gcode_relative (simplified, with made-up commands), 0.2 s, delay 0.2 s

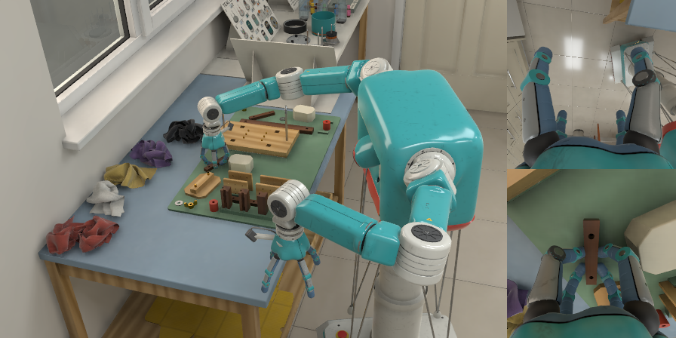R 579 -383 20, 0 0 -100, 0 100 0, 23, tips 0 -19 122, 18 0 122, 0 18 122, -19 0 122. L 384 397 221, 0 0 -100, 51 -86 0, 126, tips 0 73 123, 73 0 123, 0 -73 123, -73 0 123. Base. Camera 459 1419 1224, 0 -82 -57, -100 5 -6

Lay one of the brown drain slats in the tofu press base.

T1 G91 G1 X0.1 Y-0.1 Z9.5 A0.0 B0.0 C0.0 S8.6
